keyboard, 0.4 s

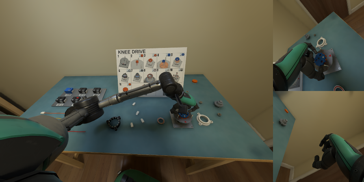R 556 318 120, 54 71 45, 8 -57 82, 22, tips 17 21 107, 17 73 108, 6 44 75, -10 40 66, -22 39 59. L 209 397 260, 1 100 3, -100 2 -9, 35, tips 15 -13 110, 15 -83 113, 7 -44 68, -10 -41 60, -21 -39 55. Base. Head 22 36. Camera 450, -3 68 73, 100 5 0

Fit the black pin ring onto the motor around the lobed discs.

L> a1 r1 x1 index 0 2 -1 middle 0 1 4 ring 0 -1 3 little 0 1 3
